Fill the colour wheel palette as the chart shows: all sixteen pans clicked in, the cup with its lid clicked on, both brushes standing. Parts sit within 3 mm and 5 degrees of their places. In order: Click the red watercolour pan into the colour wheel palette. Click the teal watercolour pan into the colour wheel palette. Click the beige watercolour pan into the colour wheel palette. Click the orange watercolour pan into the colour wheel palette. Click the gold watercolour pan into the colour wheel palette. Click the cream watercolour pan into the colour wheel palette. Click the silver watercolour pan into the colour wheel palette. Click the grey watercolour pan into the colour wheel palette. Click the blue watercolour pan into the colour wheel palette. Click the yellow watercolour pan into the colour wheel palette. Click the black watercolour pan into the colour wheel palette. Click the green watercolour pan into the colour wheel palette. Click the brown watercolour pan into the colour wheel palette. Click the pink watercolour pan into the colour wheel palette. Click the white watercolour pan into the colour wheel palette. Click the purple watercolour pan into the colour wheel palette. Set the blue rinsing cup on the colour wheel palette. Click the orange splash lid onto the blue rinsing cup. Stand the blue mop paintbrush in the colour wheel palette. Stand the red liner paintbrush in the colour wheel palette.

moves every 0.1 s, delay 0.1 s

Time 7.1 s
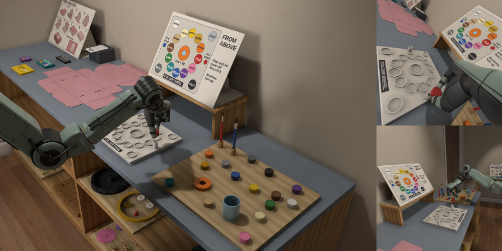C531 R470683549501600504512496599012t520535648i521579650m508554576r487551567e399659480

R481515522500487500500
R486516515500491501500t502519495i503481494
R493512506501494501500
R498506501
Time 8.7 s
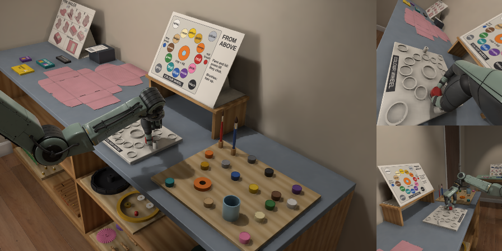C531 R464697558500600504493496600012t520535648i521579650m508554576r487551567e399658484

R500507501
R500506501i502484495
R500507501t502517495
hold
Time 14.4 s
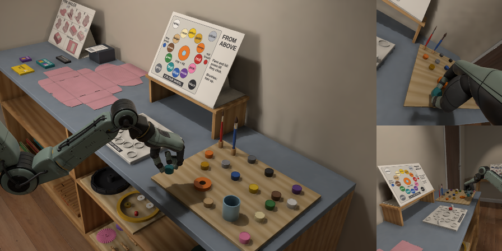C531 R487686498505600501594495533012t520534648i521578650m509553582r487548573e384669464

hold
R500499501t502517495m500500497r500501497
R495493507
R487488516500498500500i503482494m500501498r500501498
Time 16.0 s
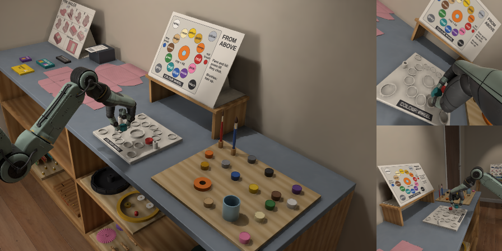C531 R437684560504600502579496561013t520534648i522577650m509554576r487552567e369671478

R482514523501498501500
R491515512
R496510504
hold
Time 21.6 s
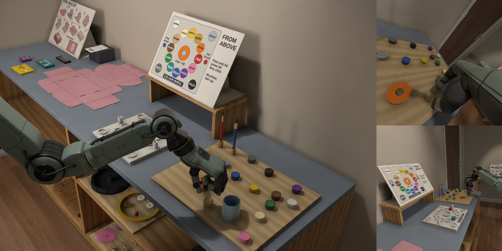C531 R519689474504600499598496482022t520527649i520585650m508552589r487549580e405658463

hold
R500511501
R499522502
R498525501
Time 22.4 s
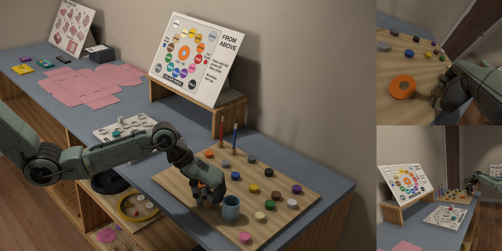C531 R518700475504600499598496482018t519531649i520583650m508552589r487549580e402660463

Rt500504500i500496500
Rt500503499
R500498500t501510497i502489497m500500498r500500497
R500487500t502517495i503482495m500500496r500500496
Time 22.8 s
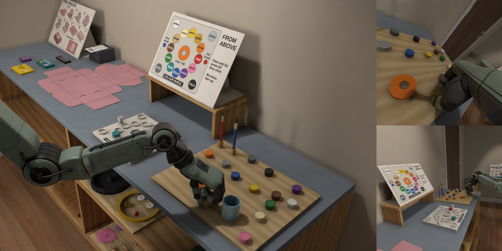C531 R518700475504600499598496482014t519533649i520580650m508552589r487549580e402660463

R500475500t502519495i503480494
R499468500t502519495m500500496r500500497
R499468500m500500496r500500497
R500479500t502520494m500500496r500500497
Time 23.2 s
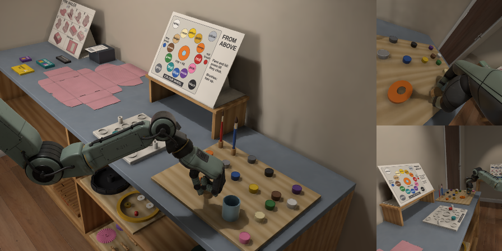C531 R518689475504600499598495482012t519534648i521578650m508552584r487549575e404659463

Rm500500496r500501497
Rm500500496r500501497
hold
R499499501m500501497r500501497
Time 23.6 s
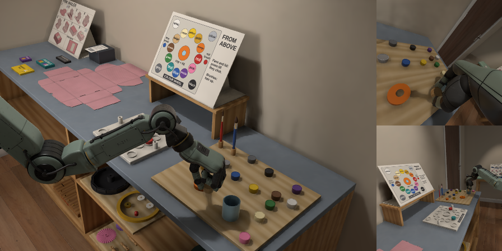C531 R518686475504600499598496482012t519534648i520578650m508552579r487550571e405658464

R495494509499498500500
R489490519499496500500
R480490535500496500500t502519495m500501499r500501498
R473492548500496500500
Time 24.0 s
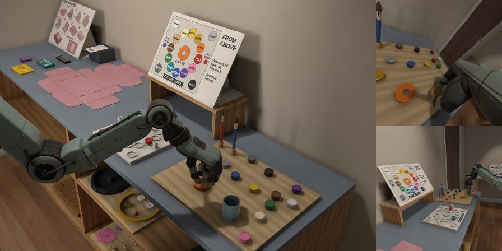C531 R515683481504600498599495485013t519534648i520578650m508553576r487550568e404658465

R473495548500491500500
R476498542500484501500
R478499539500479501500
R478500540501477501500
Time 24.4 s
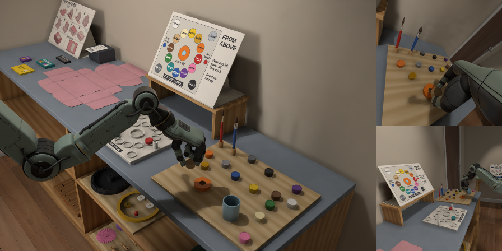C531 R503681501505600499600495503013t519534648i520578650m508554576r487551567e398662471

R476501543501476501500
R473501547501475500500
R471500552501476500500
R471499555501477501500
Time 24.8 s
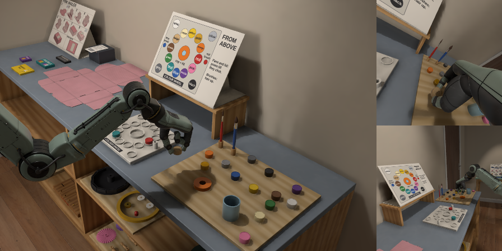C531 R491681520505600501592495539013t519534648i520578650m508554576r487551567e393664473

R469502556501478501500
R467504556501478500500
R467504555501478500500
R468503553501477501500
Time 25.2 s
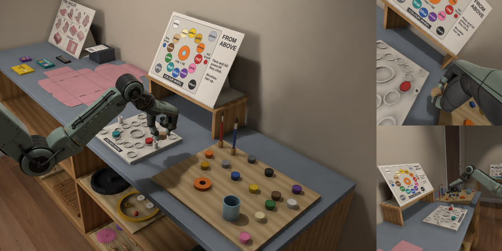C531 R476682544504600502574496567013t519534648i520578650m508554576r487551567e390664479

R471502549501476501500
R474501545501475501500
R477501541501475500500
R478501538501477500500
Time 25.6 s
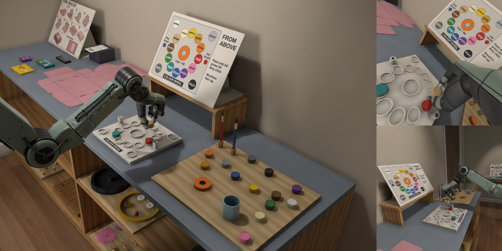C531 R463683565503600503545496589013t519534648i520578650m508554576r487551567e390662486

R474504543501483501500
R471507548501489501500
R472509546501493500500
R477510537501496500500
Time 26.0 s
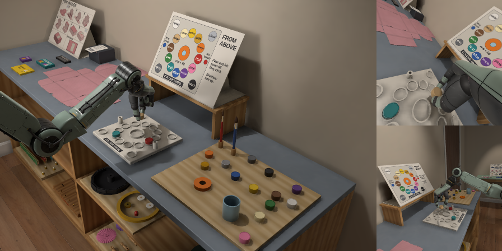C531 R451685584501600503523496597013t519534648i520578650m508554576r487551567e391658494

R487511523501497500500
R495511512501497500500
R499507504
R500502501
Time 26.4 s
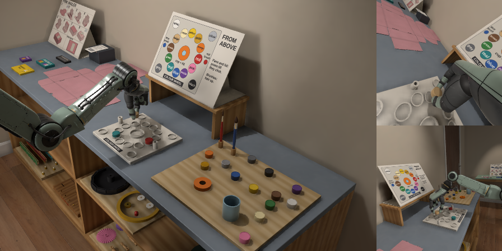C531 R445690593501600504518496598013t519534648i520578650m508554576r487551567e389656499

hold
hold
hold
R500507500
R499514500
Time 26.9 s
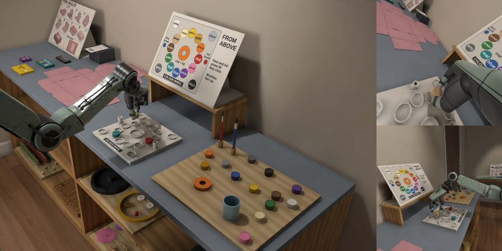C531 R445691593501600504519495598013t519534648i520578650m508554576r487551567e389657499

R499515500
R499512500
R500510500
R501508500
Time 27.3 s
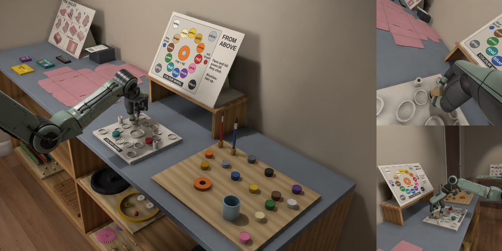C531 R445697593501600504519496598013t519534648i520578650m508554576r487551567e388658498

R501507500
R501506500
R501506500
R500507500
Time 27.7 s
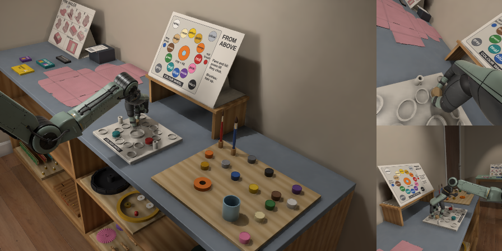C531 R445699593501600504519495598013t519534648i521577650m508554576r487551567e388658498

hold
hold
R500504501t501510498i501491498
R500502501t499500500i500499500
R500501501t500499500i500501500
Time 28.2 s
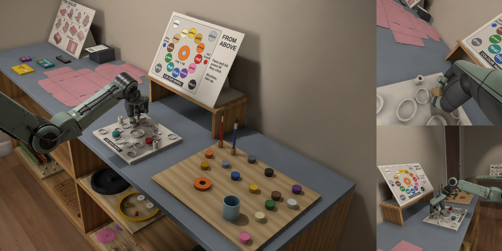C531 R445699593501600504519496598014t519533649i521578650m508554576r487551567e388658498

R500501500
R500500500t501500500i500501500
R500498500i500501500
R499489499t500498500i499503500
R500479498t500499500i500501500
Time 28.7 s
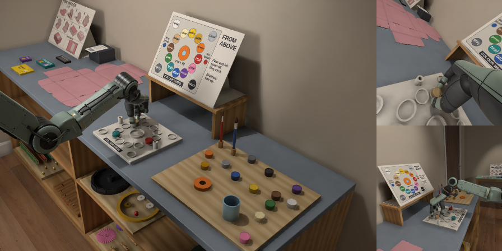C531 R445699593501600504519496598017t519531649i520580650m508554576r487551567e388658498

R505472493500502500500t500497500i500503500m500500501r500499501
R513470486500505500500m500499506r500498506
R525477475500509500500i499503500m500498509
R536487465500511500500m500498509r500499507
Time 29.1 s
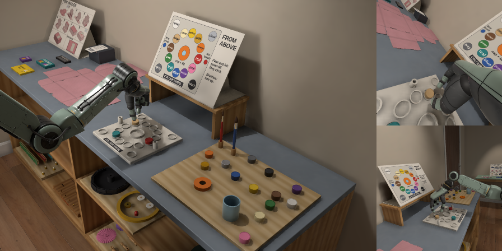C531 R448688590502600505522495597021t519529649i520583650m508554578r487550569e389657498

R541494460499511500500m500500507r500499507
R544497459499510500500m500500503r500499506
R546499459500510500500m500500503
R546500460500510500500
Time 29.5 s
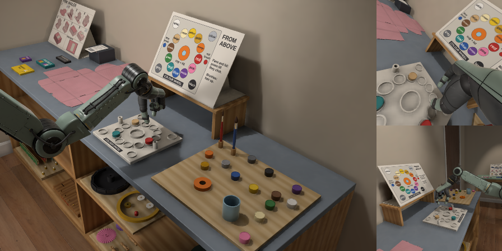C531 R466684573502600504538495592021t519528649i520585650m508552587r487548578e395657492

R546499460499511500500
R547498460499511500500
R549497463500510499500
R551497467500510499500
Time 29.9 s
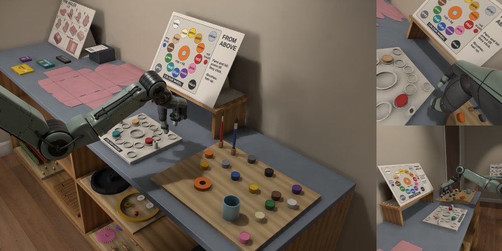C531 R487683556502600504552496585021t519528649i520585650m508552589r487548579e404654486

R553497473499510499500
R552498477499510499500
R544504482500509499500
R534510486500508499500
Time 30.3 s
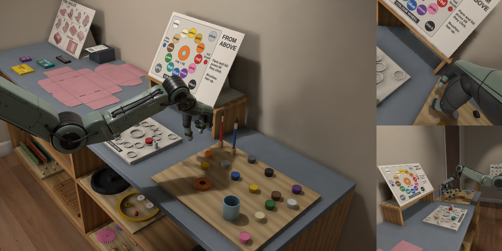C531 R510682544502600503565496576021t519528649i520585650m508552589r487548579e416644483

R520514492500506499500
R509513496
R502508500500501498500
hold
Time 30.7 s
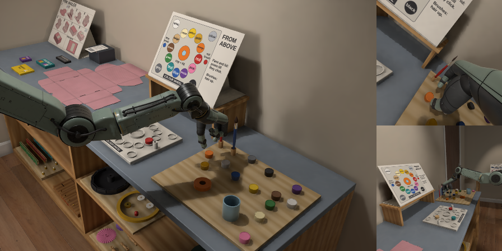C531 R521688539502600503571496570021t519528649i520585650m508552589r487548579e422639482

R499500501
hold
hold
R500513501
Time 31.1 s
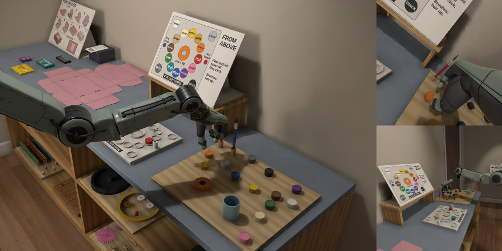C531 R521688539504600503571495570021t519528649i520585650m508552589r487548579e421640482

R501526501
R500528501
R500521500t500502500i500499500
R499513500t500505500i501495500
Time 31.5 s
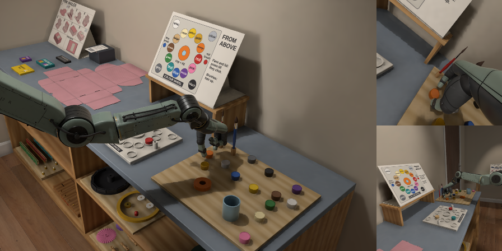C531 R521698540503600503571496570021t519528649i520585650m508552589r487548579e421640483

R499505500t500505500
Rt500505500i501495500
Rt500504500i500495500
Rt500501500i500499500
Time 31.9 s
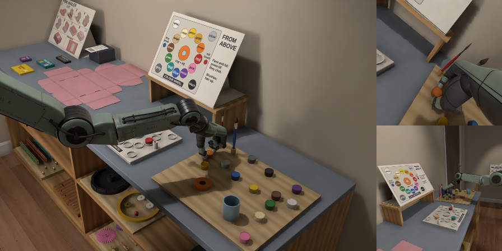C531 R521700540504600503571495570014t520533649i521580650m508552589r487548579e421640483

R500499500t501508498i501493498m500501499r500500499
R500488500t501515496i502486496m500500496r500500496
R500475499t502520494i503481494
R500467499m500500496r500500496
R500467499t502519494i503480494m500500496r500500497
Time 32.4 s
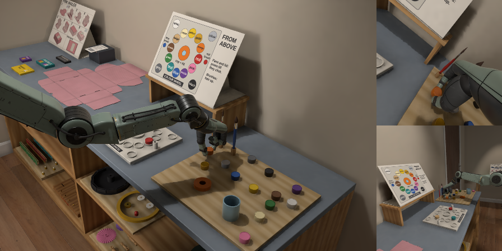C531 R521695540504600503571495570012t520535648i521579650m508552586r487548576e421641482

R500479500m500500496r500500497
Rm500500496r500501497
R500500500
Rm500500496r500501497
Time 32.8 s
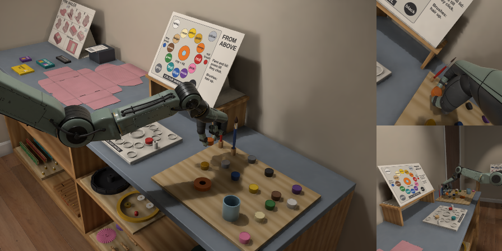C531 R521686539504600503571495570011t520535648i521579650m509552581r487549572e421640483

R499498500500501500500
R495491502500503500500m500501497r500501497
R490485504500506501500
R478488509500511500500
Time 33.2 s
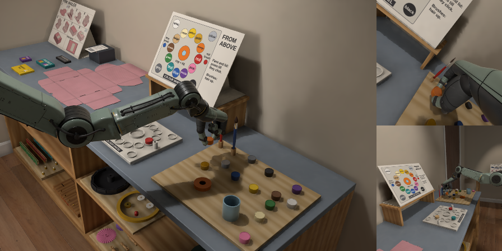C531 R520684540504600503573495569012t520535648i521579650m509553577r487550569e420641483

R465495515499514500500m500501499r500502499
R452499523499516500500
R445501528500518501500
R444504530500518501500
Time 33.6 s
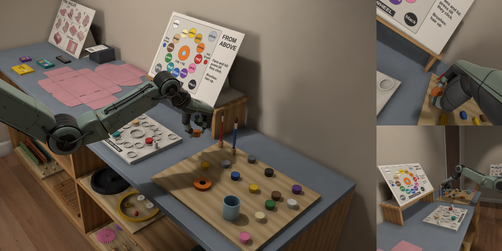C531 R506680546505600502585495553012t520535648i521579650m509554576r487552567e408651486

R446504532499518501500
R448504533499517501500
R451505532499516500500
R461511526499514500500
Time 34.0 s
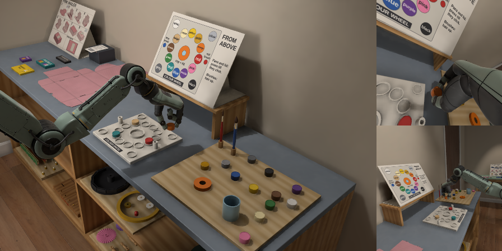C531 R482682559505600501596495528012t520535648i521579650m509554576r487552567e392658493

R473517518499512501500
R486519510500509501500
R495517504500505501500
R499510501
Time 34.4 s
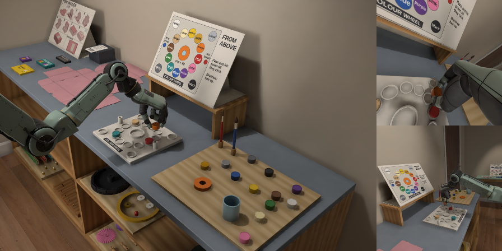C531 R469688567505600500599495509012t520535648i521578650m509554576r487552567e384660497

hold
hold
hold
hold
R500507499
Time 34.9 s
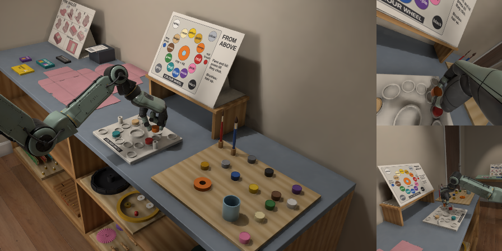C531 R469691567504600500600496508012t520535648i521578650m509554576r487552567e384660497

R500513498
R500515499
R500512500
R500510500
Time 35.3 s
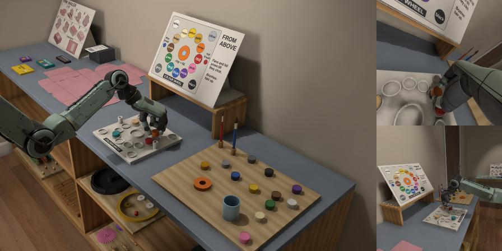C531 R469696566504600500600496508012t520535648i521578650m509554576r487552567e383661496

R500508500
R501506499
R501505499
R500505500
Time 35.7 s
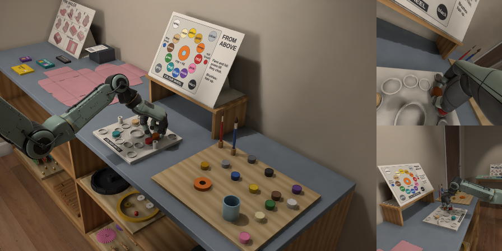C531 R469699566504600500600496508012t520535648i521578650m509554576r487552567e383661495

R500506500
hold
hold
R500503500t501510498i501490498
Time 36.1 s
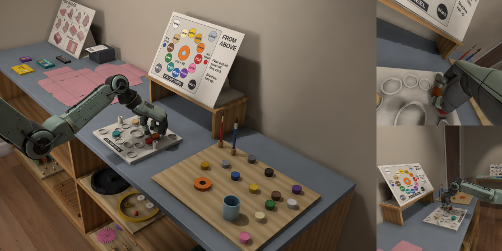C531 R469699566504600500600496508013t519534648i521578650m509554576r487552567e383661495

R500501500t500501500i500500501
R500501500t500499500i500501500
R500501500
R500500500t500500499i500501499
R500498500t500499500
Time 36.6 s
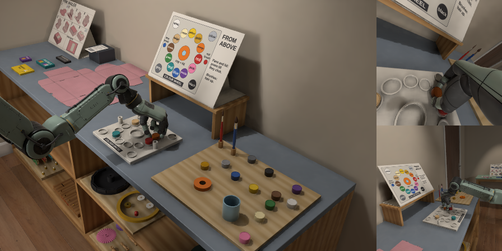C531 R469699566504600500600496508016t519532648i521580650m509554576r487552567e383661495

R499489500t500498500i500502500
R499479499
R505475494t501497500i500502500m500500501r500500501
R514475488500498500500i499502500m500499506r500498505
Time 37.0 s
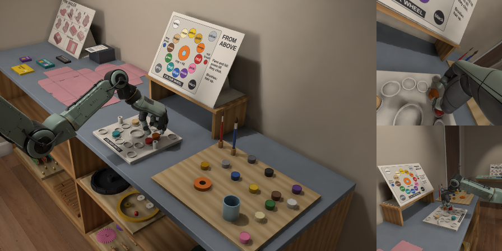C531 R469693566504600500600496508019t519530648i521582650m509554576r487552567e383661496

R526478477500496500500t500498500i499502500m500499507r500498506
R536482466500495500500m499500507r500499506
R541487459500493500500i500501500m499499507r500499506
R542490457500492500500m500499506r500499506
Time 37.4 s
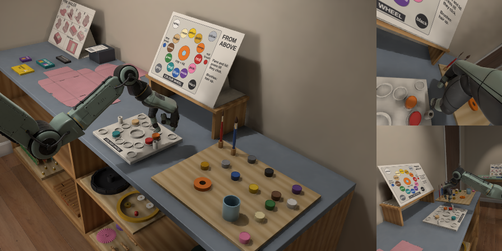C531 R482684554504600500599496514021t519528648i520584650m508553583r487550574e389659493

R542494456500493500500m500499504r500499505
R542497456500493499500m500501503
R541500457500493499500
R540503460500493500500
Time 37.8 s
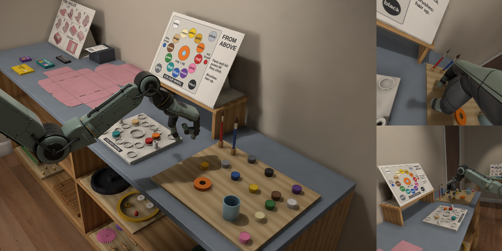C531 R501682535504600501596496526021t519528648i520585650m508552589r487549580e400657485

R535507466500495500500
R528510475500497499500
R517513485
R507513494
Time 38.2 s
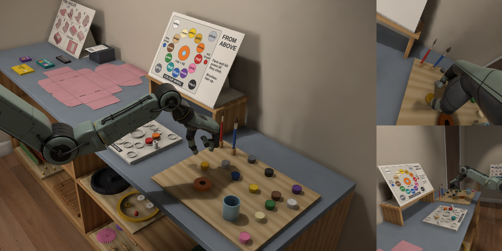C531 R516686522504600501594496533022t519528648i520585650m508553590r487549580e409653478

R501508499
hold
R500500501
hold
hold
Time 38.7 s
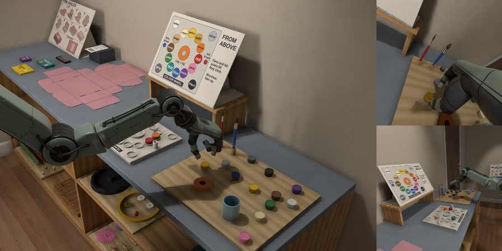C531 R517688521504600501594496533022t519528648i520585650m508553590r487549580e409652477

hold
R499513501
R499524502
R500527502
R501521500
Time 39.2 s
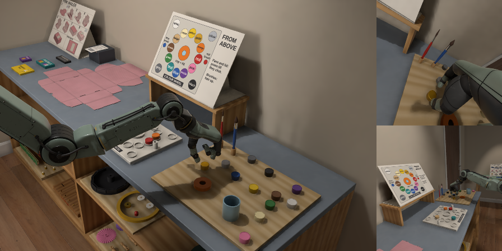C531 R516694522504600501594496533022t519528648i520585650m508553590r487549580e408653477

R499513499t500504500i500496500
R499505500i500492500
Ri500496500
Rt500503500i500496500
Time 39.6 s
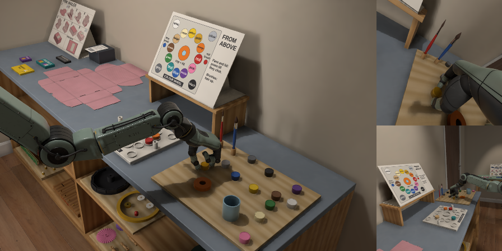C531 R517700522504600501594496533017t519531648i520581650m508553590r487549580e408654477

Rt500499500i500499500
R499499500t500506499i501492498m500500498r500500498
R499489500t501514497i502485496m500499496r500500496
R499477500t502519495i503481494
R500469500t502519495i503483495m500500496r500500497
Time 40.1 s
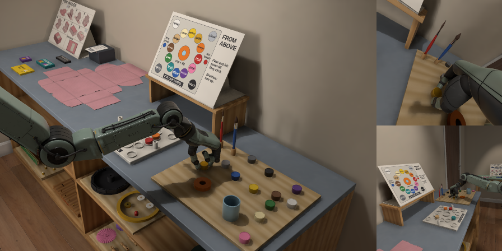C531 R516698522504600501594496533014t519532648i521577649m508553588r487549578e407654477

R500470500t502520495i503482495m500500496r500500497
R500481500m500500496r500500497
Rm500500496r500500497
Rm500500496r500501497
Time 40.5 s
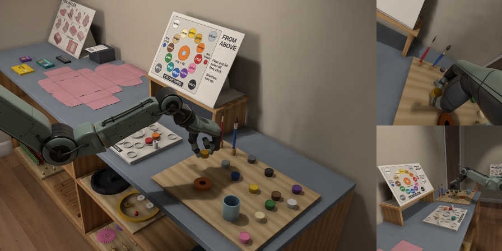C531 R516687522505600501594495533012t519533648i521577650m508552583r487549574e409653478

Rt502518495m500500496r500501497
R499499502500499500500t502516496i502483495m500500497r500501497
R495493507i502484495m500501497r500501497
R488487515500498500500
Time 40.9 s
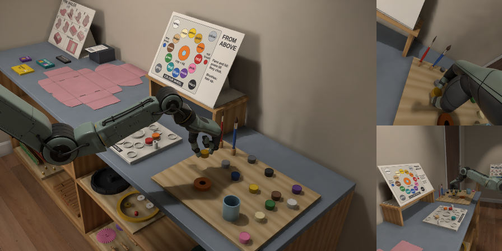C531 R516687522504600501594496533012t519533648i521577650m508552578r487550570e409652478

R476489527500497500500m500501499r500501498
R467494539500495500500
R461498548500493501500
R459500552500492501500
